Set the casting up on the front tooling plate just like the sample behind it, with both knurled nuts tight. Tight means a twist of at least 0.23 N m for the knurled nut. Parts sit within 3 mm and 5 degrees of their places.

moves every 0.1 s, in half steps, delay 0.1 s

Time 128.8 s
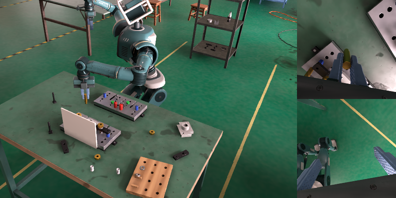C534 R393690764500600500466500594110e440669812 L420723567499600500599501515015e494676555

hold
hold
hold
hold
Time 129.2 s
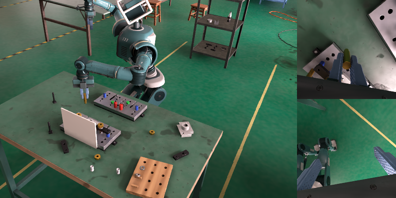C534 R393690764500600500466500594110e440669813 L419723567499600500599501515015e493676555

L511506519500504500500
L524512542500510500500
L540518567500516500500
L548522586500520500500
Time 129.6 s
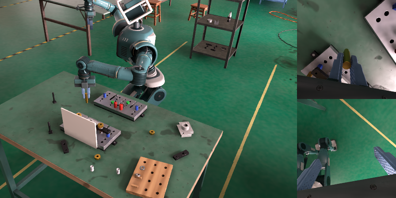C534 R393690764500600500466500594110e440669813 L422725571499600500599501511015e495676555

L553526593500522500500
L552530588502522499500
L540536565502516499500
L524538537502510499500
